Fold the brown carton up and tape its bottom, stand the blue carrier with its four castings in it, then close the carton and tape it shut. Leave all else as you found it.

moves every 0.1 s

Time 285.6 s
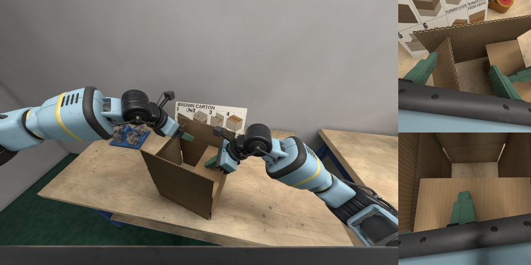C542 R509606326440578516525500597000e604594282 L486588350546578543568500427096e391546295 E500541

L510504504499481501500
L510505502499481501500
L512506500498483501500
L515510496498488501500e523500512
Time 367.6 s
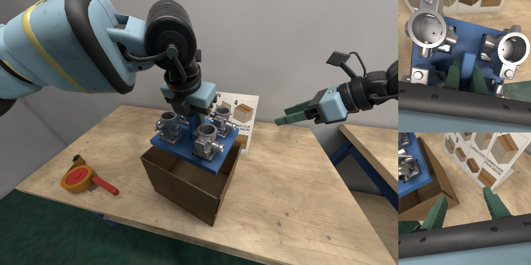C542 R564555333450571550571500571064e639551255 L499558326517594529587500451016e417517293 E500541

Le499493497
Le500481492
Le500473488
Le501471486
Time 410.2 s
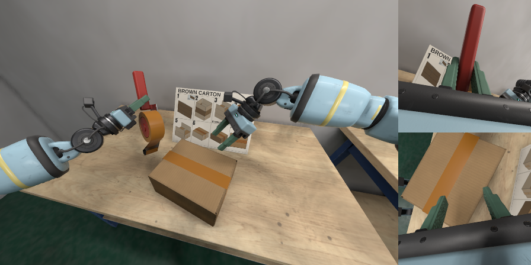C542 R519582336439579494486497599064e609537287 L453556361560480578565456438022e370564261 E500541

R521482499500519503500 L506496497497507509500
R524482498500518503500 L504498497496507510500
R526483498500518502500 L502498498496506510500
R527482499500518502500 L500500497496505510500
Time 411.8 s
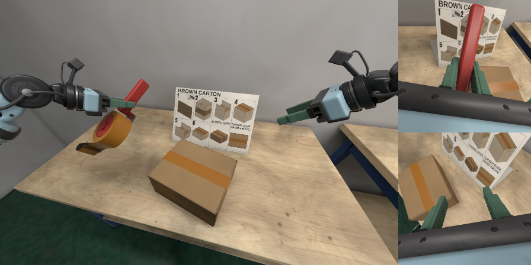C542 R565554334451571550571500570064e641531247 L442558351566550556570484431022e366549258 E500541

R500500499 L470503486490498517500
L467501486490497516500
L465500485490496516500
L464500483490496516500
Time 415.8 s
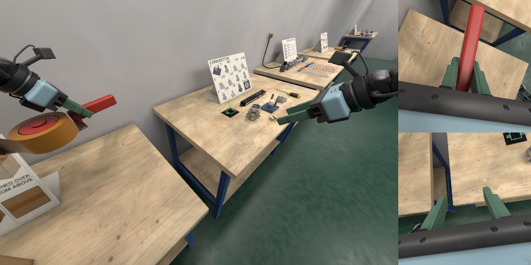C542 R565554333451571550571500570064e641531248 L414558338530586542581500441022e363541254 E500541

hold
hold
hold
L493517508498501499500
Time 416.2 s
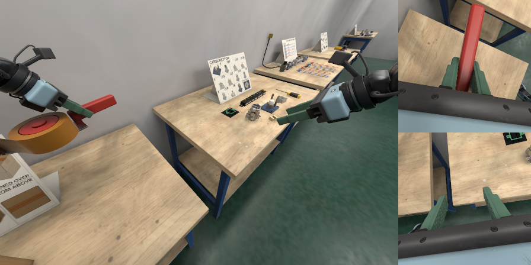C542 R565554333451571550571500570064e641531248 L414558338530586542581500441022e363541253 E500541

L487535518498502497500
L484542522498502496500
L483539522499501497500
L483539522499501498500
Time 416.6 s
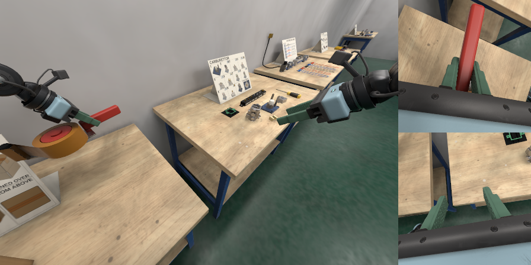C542 R565554333451571550571500570064e641531247 L407575347536584539579495439022e364547255 E500541

L483539523
L483540523
L484541521500499501500
L485543519500498502500e508511511
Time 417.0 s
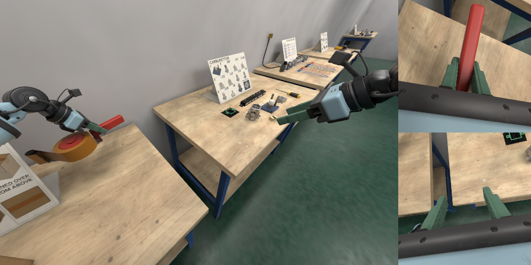C542 R565554333451571550571500570064e641531247 L400593357537584539578494438022e367553260 E500541

L486543518500498503500e510511513
L487543517500499503500e512514515
L488545515499499503500e513515513
L490547512499499504500
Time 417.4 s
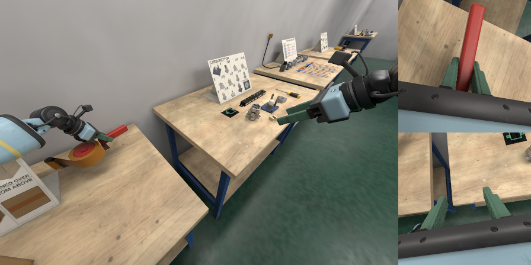C542 R565554333451571550571500570064e641531248 L394613364534585540579497439022e372559266 E500541

L492544509
L496535505499499502500
L499526501
L500516500
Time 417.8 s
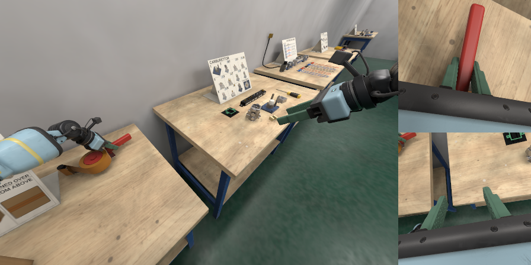C542 R565554333451571550571500570064e641531247 L392629367531586541580499440022e376566269 E500541

L500511499
L500506500
L501504500
L500502500501500499500
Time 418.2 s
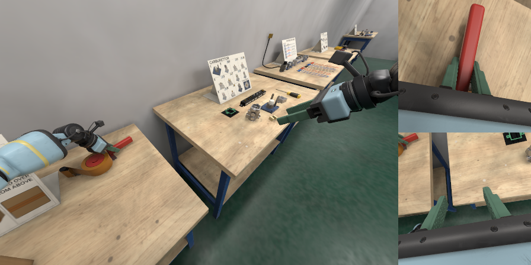C542 R565554333451571550571500570064e641531248 L392633367530587539580500440022e378567270 E500541

hold
hold
L500499500499500500500
hold
hold
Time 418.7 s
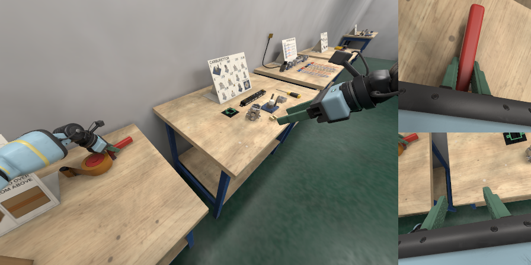C542 R565554333451571550571500570064e641531248 L392633367530587539580499440022e378568271 E500541

hold
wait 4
L500500500500500500536
L500501500501500500500
L500502499502500499500
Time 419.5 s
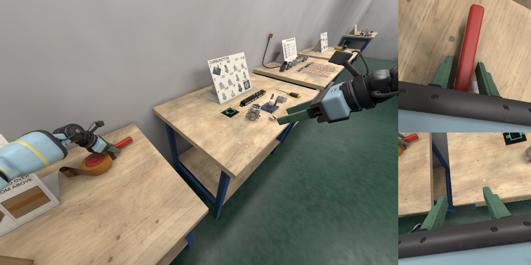C542 R565554333451571550571500570064e641531248 L392633367530586541580500440049e378568270 E500541

hold
L500501500
hold
hold
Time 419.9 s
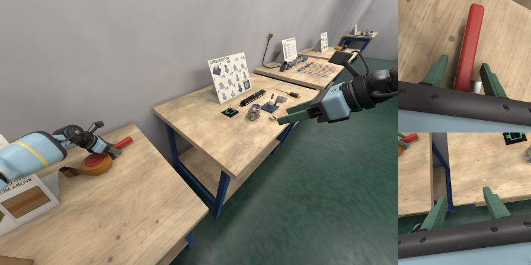C542 R565554333451571550571500570064e641531248 L392633367531586541580500440058e377568270 E500541

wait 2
L500499500
L500498500
L499494499
L499487498
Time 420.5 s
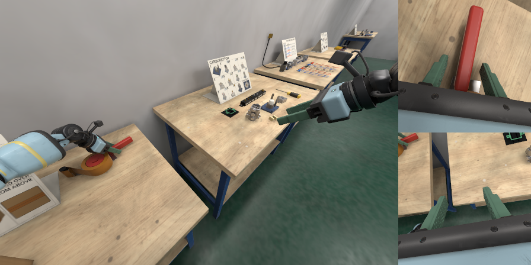C542 R565554333451571550571500570064e641531248 L392631366531586541580500440058e377568269 E500541

L498474498
L497463497
L496455494
L496452491
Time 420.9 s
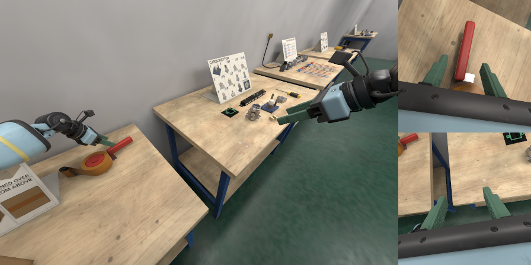C542 R565554333451571550571500570064e641531248 L390615364531586541580500440058e372561266 E500541

L495451487
L495452482
L495453478
L496459479
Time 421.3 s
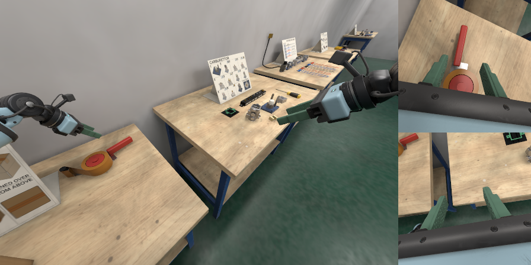C542 R565554333451571550571500570064e641531248 L388594356530586542580500440058e366553258 E500541

L498477487
L500493496
hold
hold
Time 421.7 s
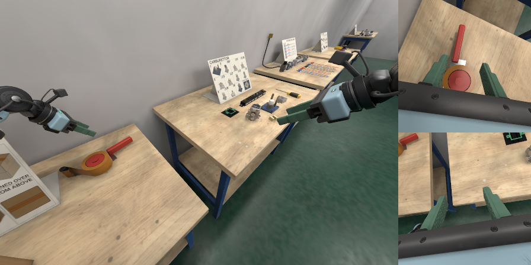C542 R565554333451571550571500570064e641531247 L388590354531586541580500440058e364551256 E500541

hold
hold
L500500499
hold
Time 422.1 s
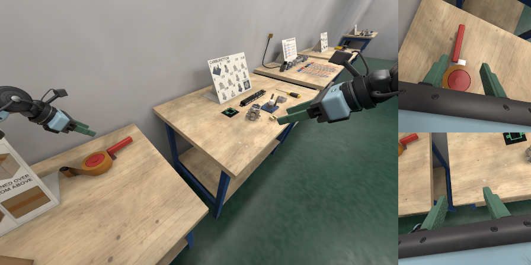C542 R565554333451571550571500570064e641531248 L388590354531586541580500440058e364551256 E500541

hold
hold
hold
hold
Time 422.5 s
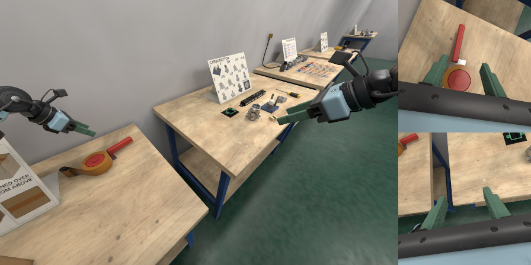C542 R565554333451571550571500570064e641531248 L388590354531586541580500440058e364551256 E500541

done
